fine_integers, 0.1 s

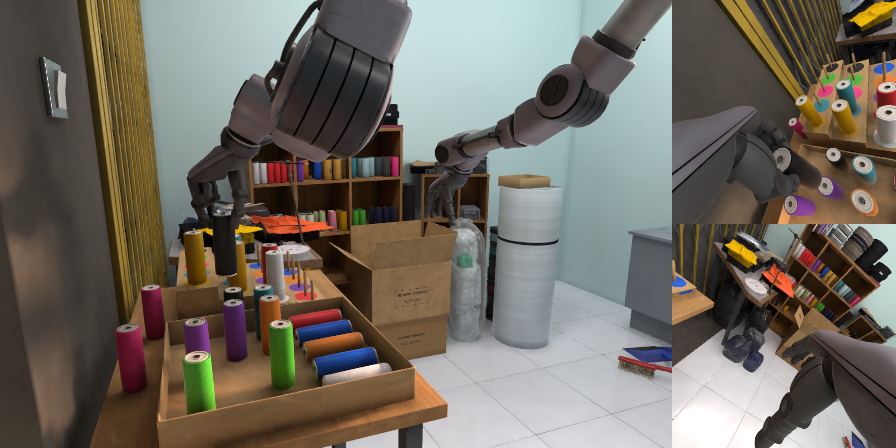R 624 -129 184, 0 0 -100, 100 0 0, 96, tips 15 -12 123, 26 105 124, 5 106 125, -16 106 122, -40 102 103. L 377 460 270, 0 0 -100, -70 -72 0, 31, tips 15 -23 124, 22 -69 125, 5 -69 125, -12 -41 57, -27 -39 52. Base. Camera -416 502 420, 93 -30 -20, -31 -95 -2
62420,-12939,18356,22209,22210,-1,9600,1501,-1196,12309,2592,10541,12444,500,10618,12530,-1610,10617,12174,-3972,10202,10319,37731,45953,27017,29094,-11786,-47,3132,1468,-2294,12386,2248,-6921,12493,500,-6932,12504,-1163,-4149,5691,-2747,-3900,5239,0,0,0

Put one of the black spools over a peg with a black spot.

62447,-12939,18378,22218,22216,1,9600,1500,-1194,12310,2592,10539,12445,500,10616,12531,-1610,10615,12175,-3972,10200,10320,41907,46057,30217,29115,-11798,-66,1684,1608,-3782,12045,2150,-6041,12289,500,-6140,12265,-1145,-4129,5698,-2738,-3962,5100,-7,14,1
